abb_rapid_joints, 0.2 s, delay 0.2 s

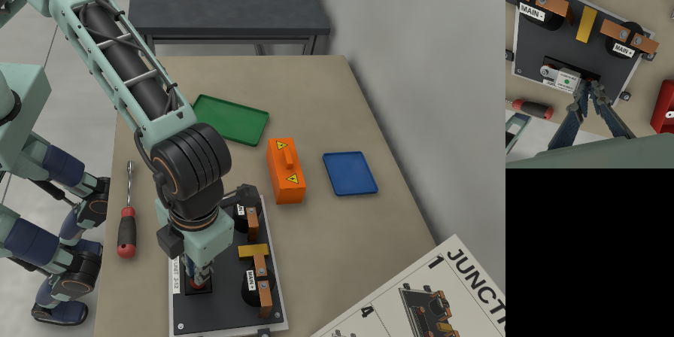R joints 20 44 -28 72 21 68 -92, 519 -348 70, 1 0 -100, 69 -72 0, 9. Torso joints 297. Camera 555 -620 674, 7 63 -77, 100 0 9
MoveAbsJ [19.6,44.3,-27.6,71.9,20.8,68.4,-91.8], vmax, fine, tool0;
g_MoveTo 9.3;
Set_torso [297.0];

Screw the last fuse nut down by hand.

MoveAbsJ [14.0,46.8,-38.0,71.9,28.6,70.4,-47.0], vmax, fine, tool0;
g_MoveTo 0.5;
